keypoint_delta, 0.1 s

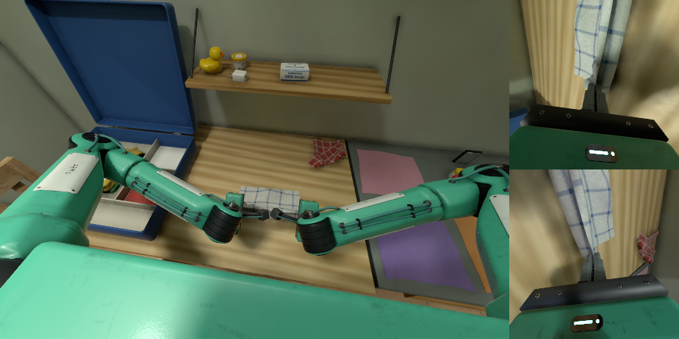R 156 582 272, 9 80 60, 12 -60 79, 2. L -52 584 298, 10 80 60, -12 61 -79, 2. Base. Head 9 52. Camera 647, 0 79 62, 100 0 0

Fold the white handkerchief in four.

R501508504502485521501488512 L502509504501485521499488512 E499500
